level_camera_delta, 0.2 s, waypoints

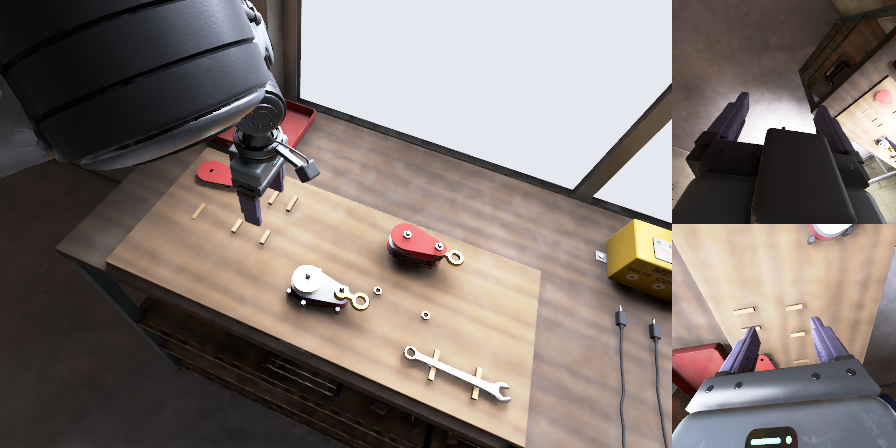R -77 525 411, 0 100 0, -37 0 -93, 72. L -654 283 581, 0 100 0, 100 0 5, 94. Camera 632, 7 82 57, 100 -9 0

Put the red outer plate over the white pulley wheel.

R470502531500500500500 L500500500500500500500
